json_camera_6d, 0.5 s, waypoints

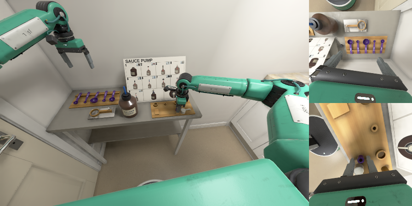R 154 34 682, -1 70 72, 8 -72 69, 37. L -390 -199 547, 0 69 72, -100 -6 6, 110. Camera 549, 0 -69 -72
{"right": {"position": [0.154, 0.034, 0.682], "rotation": [-0.997, -0.060, 0.050, 0.078, -0.716, 0.693], "gripper": 0.037}, "left": {"position": [-0.390, -0.199, 0.547], "rotation": [-0.083, 0.717, -0.692, -0.997, -0.059, 0.058], "gripper": 0.110}}

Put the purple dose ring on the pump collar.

{"right": {"position": [0.153, 0.037, 0.687], "rotation": [-0.997, -0.060, 0.050, 0.078, -0.717, 0.693], "gripper": 0.037}, "left": {"position": [-0.391, -0.199, 0.547], "rotation": [-0.068, 0.719, -0.691, -0.998, -0.051, 0.045], "gripper": 0.110}}
